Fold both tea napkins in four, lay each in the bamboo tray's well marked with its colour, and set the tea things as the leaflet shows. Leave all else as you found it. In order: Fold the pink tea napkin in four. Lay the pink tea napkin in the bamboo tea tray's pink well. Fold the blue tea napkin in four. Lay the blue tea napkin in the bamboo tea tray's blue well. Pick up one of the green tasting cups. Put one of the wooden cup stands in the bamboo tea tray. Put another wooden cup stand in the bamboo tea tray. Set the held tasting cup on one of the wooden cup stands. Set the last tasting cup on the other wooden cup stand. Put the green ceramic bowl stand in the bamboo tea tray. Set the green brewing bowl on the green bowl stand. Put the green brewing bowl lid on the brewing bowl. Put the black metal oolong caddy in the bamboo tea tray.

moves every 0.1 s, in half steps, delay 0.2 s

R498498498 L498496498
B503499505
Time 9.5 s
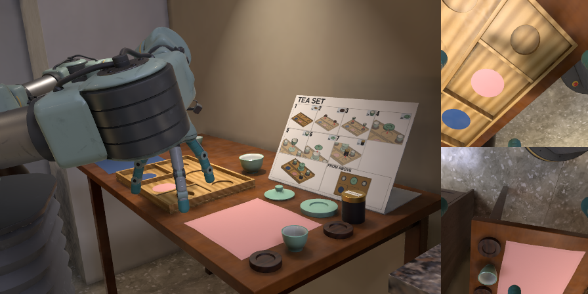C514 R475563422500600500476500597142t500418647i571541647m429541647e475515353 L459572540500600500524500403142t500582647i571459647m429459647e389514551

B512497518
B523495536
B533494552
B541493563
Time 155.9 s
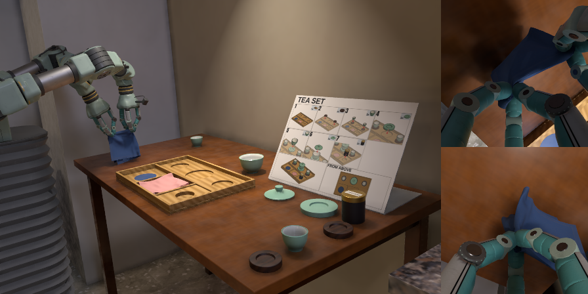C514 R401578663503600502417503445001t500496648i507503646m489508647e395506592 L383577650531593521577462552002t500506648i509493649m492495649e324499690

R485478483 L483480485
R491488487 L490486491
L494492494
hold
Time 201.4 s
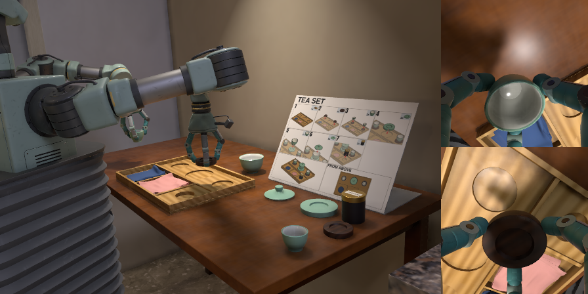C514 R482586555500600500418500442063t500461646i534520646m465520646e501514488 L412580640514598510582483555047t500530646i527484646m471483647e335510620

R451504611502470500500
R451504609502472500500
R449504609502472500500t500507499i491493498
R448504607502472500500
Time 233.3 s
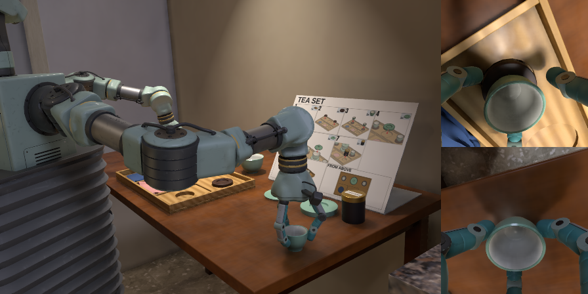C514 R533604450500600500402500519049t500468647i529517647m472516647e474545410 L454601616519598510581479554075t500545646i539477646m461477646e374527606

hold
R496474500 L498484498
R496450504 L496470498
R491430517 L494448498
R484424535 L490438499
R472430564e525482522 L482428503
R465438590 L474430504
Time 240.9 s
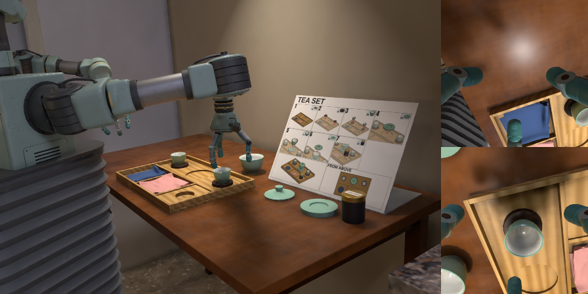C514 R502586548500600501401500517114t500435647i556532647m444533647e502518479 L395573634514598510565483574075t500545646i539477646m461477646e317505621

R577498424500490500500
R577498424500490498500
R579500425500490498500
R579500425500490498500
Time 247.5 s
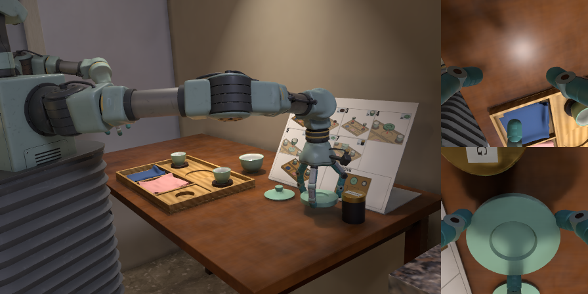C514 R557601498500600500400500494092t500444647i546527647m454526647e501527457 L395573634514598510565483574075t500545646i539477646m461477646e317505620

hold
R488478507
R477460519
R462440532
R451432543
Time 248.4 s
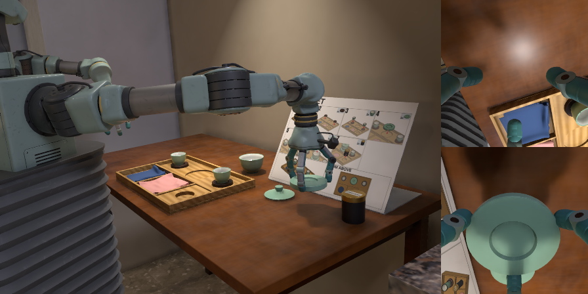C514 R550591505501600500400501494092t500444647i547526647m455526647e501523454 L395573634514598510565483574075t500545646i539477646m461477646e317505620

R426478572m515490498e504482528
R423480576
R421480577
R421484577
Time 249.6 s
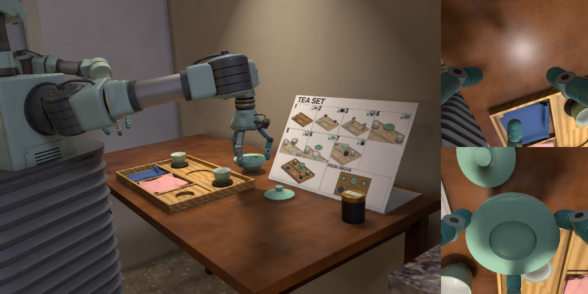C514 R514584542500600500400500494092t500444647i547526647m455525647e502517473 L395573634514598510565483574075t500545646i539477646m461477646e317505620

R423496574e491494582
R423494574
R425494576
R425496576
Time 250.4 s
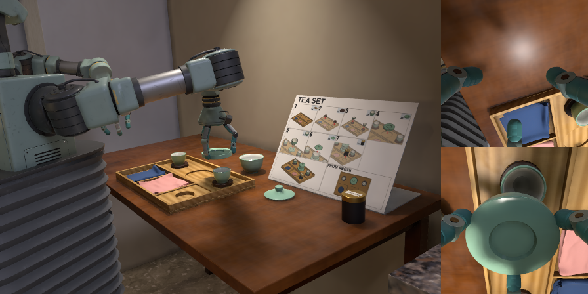C514 R489584568500600500400500494092t500444647i547526647m455525647e499515498 L395573634514598510565483574075t500545646i539477646m461477646e317505620

R442524567
R455530549
R472532532
R483532519
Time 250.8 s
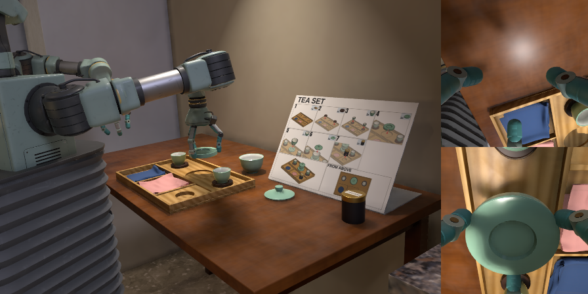C514 R477587581500600500400500494092t500444647i547526647m455525646e494517513 L395573634514598510565483574075t500545646i539477646m461477646e317505620

R492522508
Ri486488498
hold
hold
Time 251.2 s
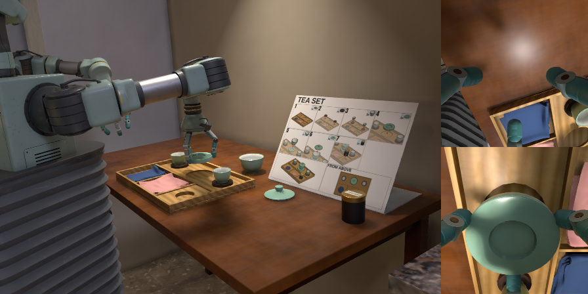C514 R473593586500600500400500494092t500444647i547526647m455525646e491520519 L395573634514598510565483574075t500545646i539477646m461477646e317505620

hold
hold
R500496498
R502496496
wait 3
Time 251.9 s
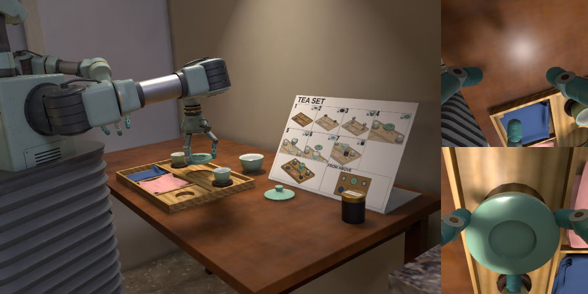C514 R473593586500600500400500494092t500443646i547525647m455525646e491521518 L395573634514598510565483574075t500545646i539477646m461477646e317505620

hold
R498510498
R496524498
R496536498
R496538498
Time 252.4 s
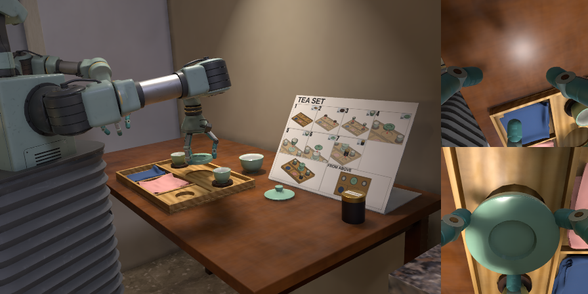C514 R474593586500600500400500494092t500443646i547525647m455525646e492521518 L395573634514598510565483574075t500545646i539477646m461477646e317505620

R496534498m513490499
R496530500
R496524498
R498518498
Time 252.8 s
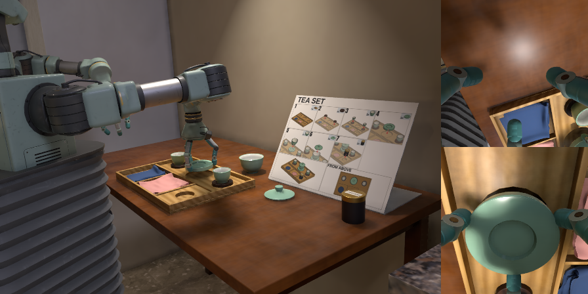C514 R473600586500600500400500494092t500443646i547525647m455525646e492525519 L395573634514598510565483574075t500545646i539477646m461477646e317505620

R498510498
hold
hold
hold
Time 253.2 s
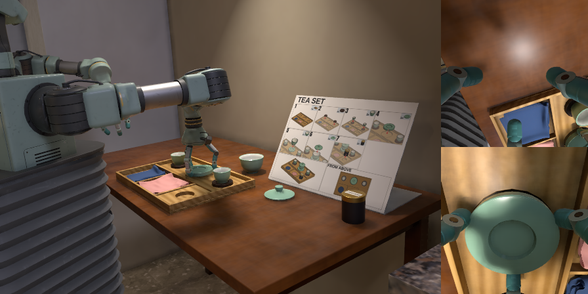C514 R473604586500600500400500494092t500443646i547525647m455524647e491527519 L395573634514598510565483574075t500545646i539477646m461477646e317505620

R498498498
R500500498
R500502498
R500502498
R498502498
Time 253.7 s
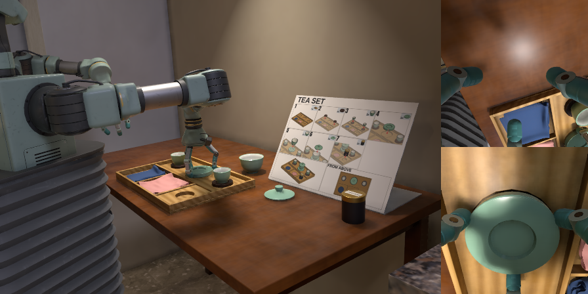C514 R473604586500600500400500494092t500443646i547525647m455524647e491528519 L395573634514598510565483574075t500545646i539477646m461477646e317505620

R498502498
hold
hold
Rt500510500i489492499m509493499
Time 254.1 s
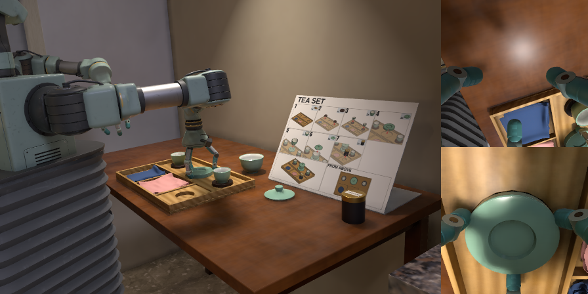C514 R473605586500600500400500494091t500443646i547525646m455524647e491528520 L395573634514598510565483574075t500545646i539477646m461477646e317505620

Rt500503500i496497500m503498500
Rt500499500i501500500m499500500
Rt500498500i502501500m498501500
Rt500497500i503502500m497502500
Rt500496500i504502500m496502500
Ri505504500m492505500
Rt500499500i505504500m492506500
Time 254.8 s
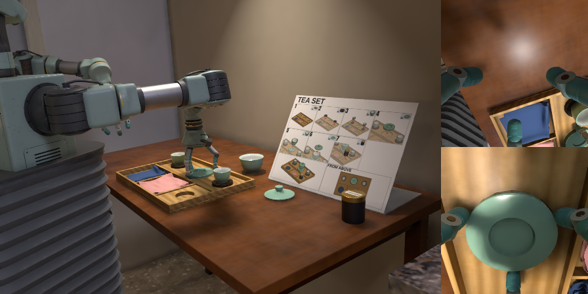C514 R473605586500600500400500494096t500440646i549526646m454525647e491529520 L395573634514598510565483574075t500545646i539477646m461477646e317505620

Rt500502500i503504500m494506500
Ri501502500m496504499
Rm500501500
Ri499501500m502499500
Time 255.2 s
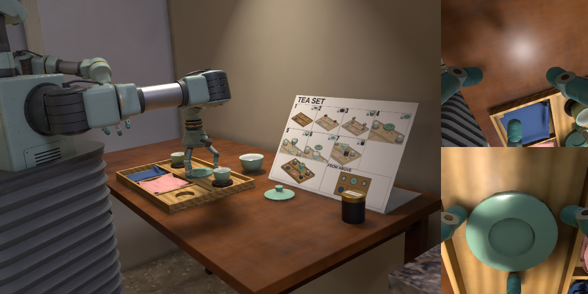C514 R473605586500600500400500494108t500438646i554530647m446531647e491529520 L395573634514598510565483574075t500545646i539477646m461477646e317505620

R500496498m503498500
R500488498
R498478498i499500500
R498460498i499499500
R498448498
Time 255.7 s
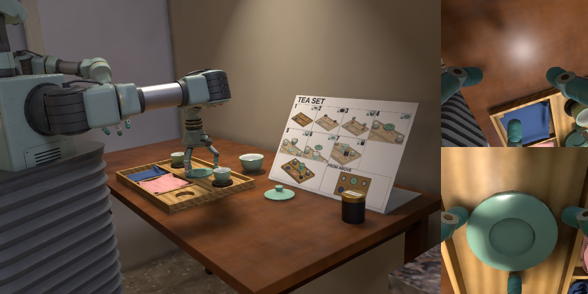C514 R473605586500600500400500494106t500439646i553531647m447531646e491528520 L395573634514598510565483574075t500545646i539477646m461477646e317505620

R500440500
R502442500
R502460500
R502478500
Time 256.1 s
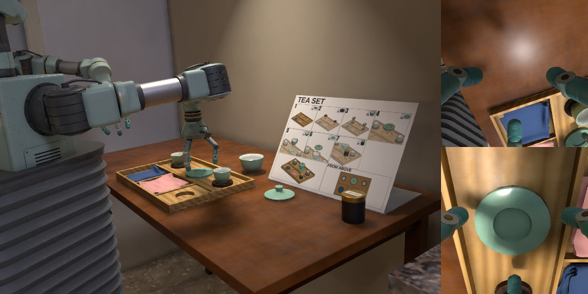C514 R473597586500600500400500494105t500439646i552531647m447530646e492524519 L395573634514598510565483574075t500545646i539477646m461477646e317505620

hold
hold
R498496498
hold
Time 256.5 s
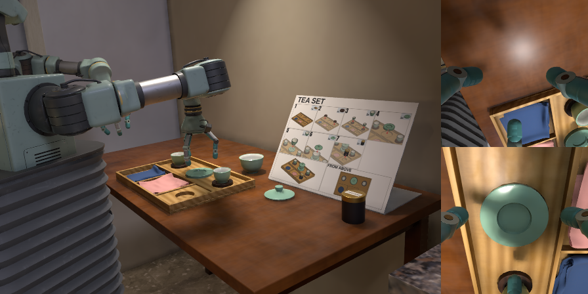C514 R474593586500600500400500494105t500439646i552531647m447531646e491521519 L395573634514598510565483574075t500545646i539477646m461477646e317505620

R502494498500494500500t500499500i501500500m499501500
R512488501500488498500
R526480506502476498500
R540472508502466496500m499500500
R552470509502458496500
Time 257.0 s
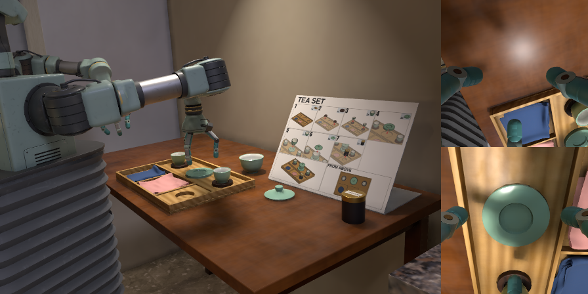C514 R475592586501600500401501490107t500439646i553531647m447531646e491521519 L395573634514598510565483574075t500545646i539477646m461477646e317505620

R558472507502454494500
R562476506504452494500
R562480506504452494500
R564486506502454494500
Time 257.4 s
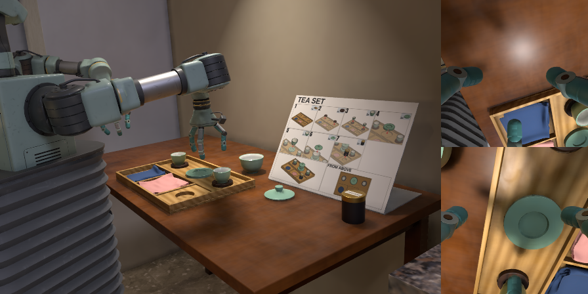C514 R483588588503600502406503466107t500438646i553531647m446531646e491518518 L395573634514598510565483574075t500545646i539477646m461477646e317505620

R566488506502454494500
R568490504500454494500
R570492502502452492500
R572492500500452492500
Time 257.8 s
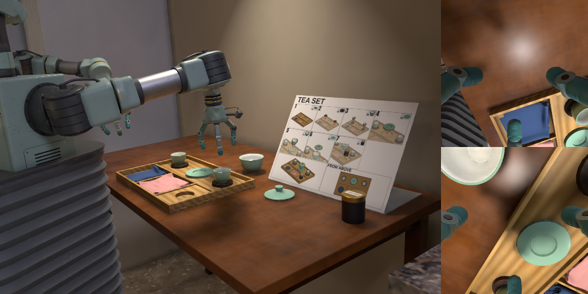C514 R494586590504600505419506442107t500438646i553531647m446531646e492516517 L395573634514598510565483574075t500545646i539477646m461477646e317505620

R576494501502454492500
R576498499500456494500
R572506498500460494500
R562512498500466494500
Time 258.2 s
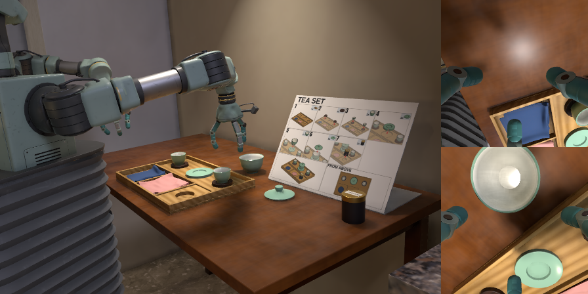C514 R507585591507600507438510422107t500438646i553531647m446531646e492516517 L395573634514598510565483574075t500545646i539477646m461477646e317505620

R550514497502474494500
R534512496502484496500
hold
hold
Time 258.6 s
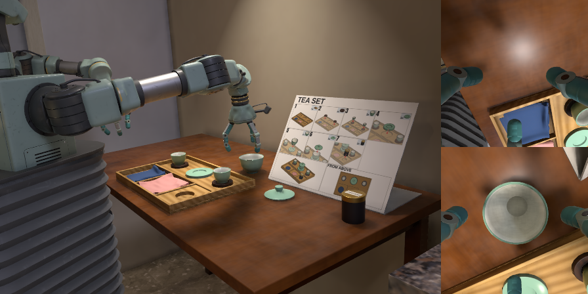C514 R518587591508599509454511412107t500438646i553531647m446531646e491519518 L395573634514598510565483574075t500545646i539477646m461477646e317505620

hold
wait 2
R500514500
R500530500
R500544502
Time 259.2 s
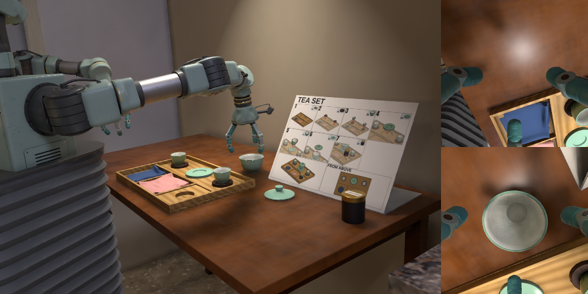C514 R519588591508599509456512411107t500438646i553531647m446531646e491520518 L395573634514598510565483574075t500545646i539477646m461477646e317505620

R500546502
R502546502
R502542502
R500532500
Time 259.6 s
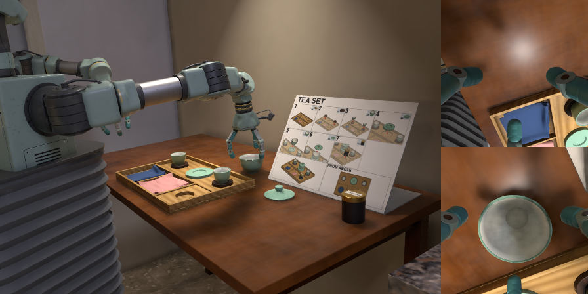C514 R520594591508599509456512411107t500438646i553531647m446531646e491524520 L395573634514598510565483574075t500545646i539477646m461477646e317505620

R500522500
R498512498
hold
hold
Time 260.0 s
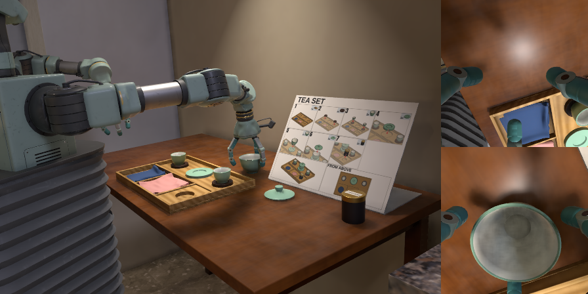C514 R521601592508599509456512411107t500438646i553531647m446531646e490528521 L395573634514598510565483574075t500545646i539477646m461477646e317505620

hold
Rt500505500i496498500m504498500
Rm505497500
Rt500505500i495497500
Ri495497500m505497500
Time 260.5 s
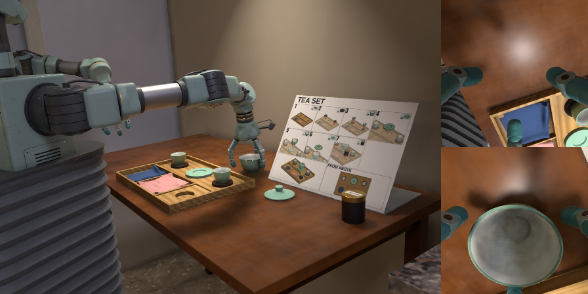C514 R520602592508599509456512411106t500439646i553530647m447531646e490529521 L395573634514598510565483574075t500545646i539477646m461477646e317505620

R498496498m505497500
Rt500501500i496497500m505497500
Rt500503500i496497500m505497500
Rt500504500i496497500m505497500
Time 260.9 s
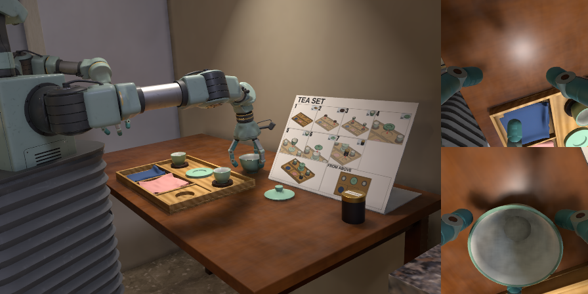C514 R521602592508599509456512411093t500444646i547527646m453527646e490529521 L395573634514598510565483574075t500545646i539477646m461477646e317505620

Ri495498500m505497500
Rt500504500i495498500m504498500
Rt500505500i495498500m504498500
Rt500505500i501500500m504498500
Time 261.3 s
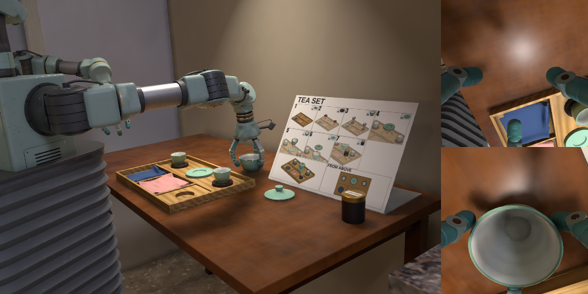C514 R521602592508599509456512411083t500447646i542524646m459524646e490529521 L395573634514598510565483574075t500545646i539477646m461477646e317505620

Rt500501500m500500501
Rt500503500i495497500m504498500
Rt500506500i490494499m509495499
Rt500509499i487493498m512493497
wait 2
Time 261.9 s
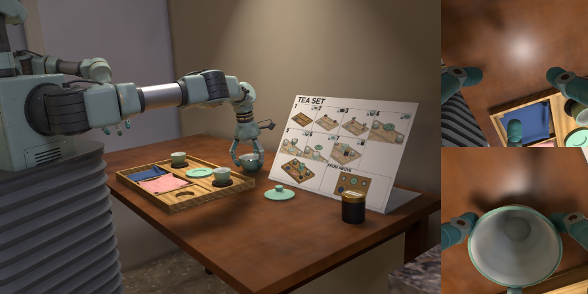C514 R521602592508599509456512411078t500451647i540523647m461523647e490529521 L395573634514598510565483574075t500545646i539477646m461477646e317505620

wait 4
R496496498
hold
hold
R496484496
R494468496
R490450493
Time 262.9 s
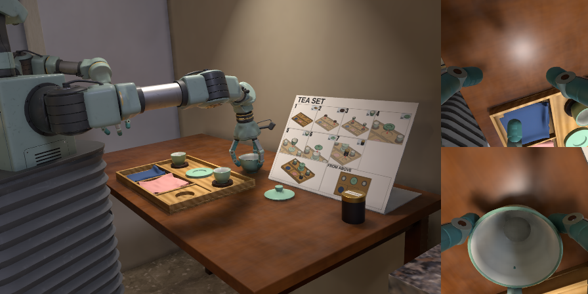C514 R520602592508599509456512411076t500453646i540523647m461522646e490529521 L395573634514598510565483574075t500545646i539477646m461477646e317505620

R484440493
R470438494
R456442495
R446454495
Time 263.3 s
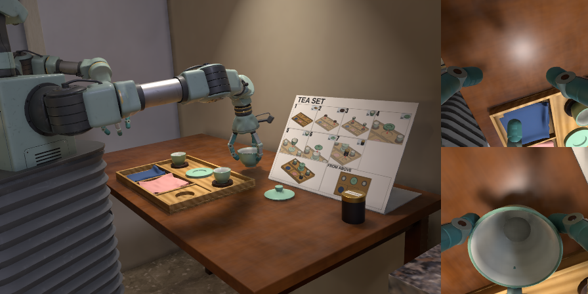C514 R519595591509599509456512411076t500453646i540523647m461522646e491525520 L395573634514598510565483574075t500545646i539477646m461477646e317505620

R442468493
R436478490
R432484490
R428486490
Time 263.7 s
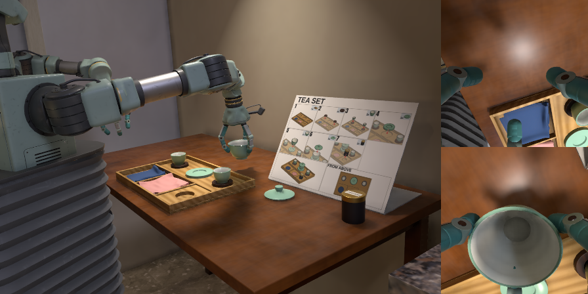C514 R511588591509599509456512411076t500453646i540523647m461522646e492519516 L395573634514598510565483574075t500545646i539477646m461477646e317505620

R426488490
R426490490
R427492488
R429494488
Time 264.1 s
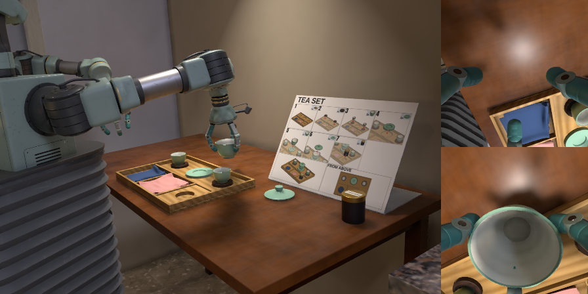C514 R499586589509599509456512411076t500453646i540523647m461522646e493516514 L395573634514598510565483574075t500545646i539477646m461477646e317505620

R428496490
R430498490e493490512
R432502490
R438502490
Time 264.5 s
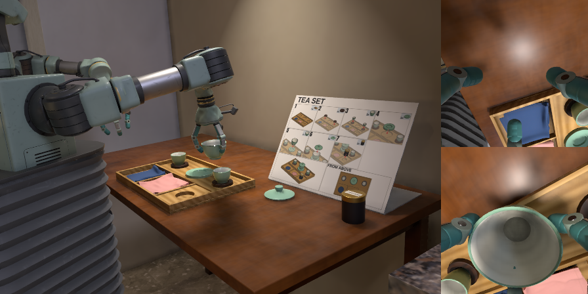C514 R487586588509599509456512411076t500453646i540523647m461522646e493514513 L395573634514598510565483574075t500545646i539477646m461477646e317505620

R444504491
R454502491
R466502492i488495498
R480500495
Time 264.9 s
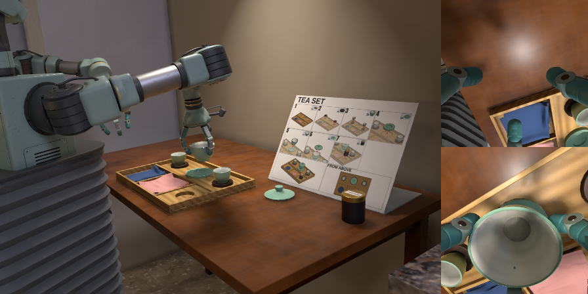C514 R477586586509599509456512411076t500453646i540523647m461522646e492513514 L395573634514598510565483574075t500545646i539477646m461477646e317505620

hold
R496498498
hold
R498496498500498500500
hold
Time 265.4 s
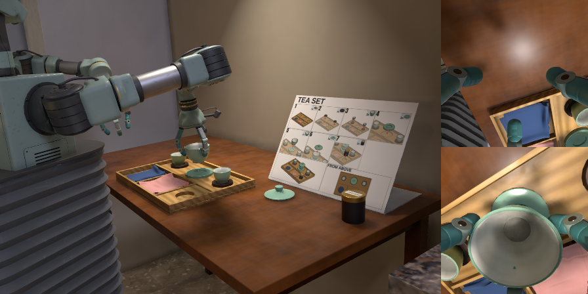C514 R474587586508599509456512411076t500453646i539524647m461522646e492513515 L395573634514598510565483574075t500545646i539477646m461477646e317505620

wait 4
R500498498
hold
hold
R500506498
R502516498
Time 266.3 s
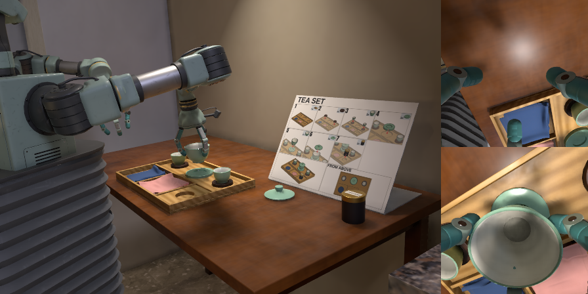C514 R474587586508599509457512411076t500453646i539524647m461522646e492513515 L395573634514598510565483574075t500545646i539477646m461477646e317505620

R502526498
R502532498
R502532498
R500530498
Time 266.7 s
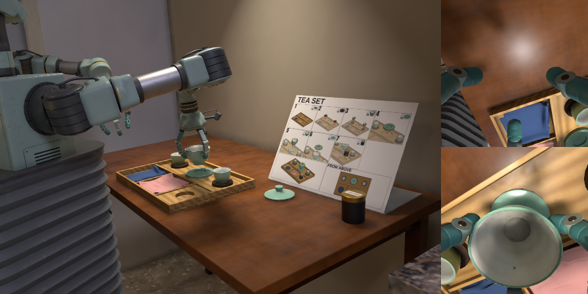C514 R474590586508599509456512411076t500453646i539524647m461522646e492514515 L395573634514598510565483574075t500545646i539477646m461477646e317505620

R500522498
R498518498
R498512498
R498508498i489493498m512495498
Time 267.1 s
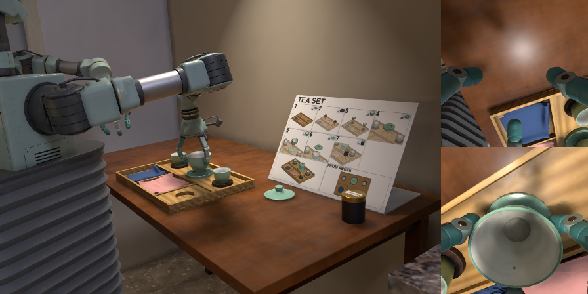C514 R475595586508599509456512411076t500453646i539524647m461522646e492518516 L395573634514598510565483574075t500545646i539477646m461477646e317505620

hold
hold
R500502498
hold
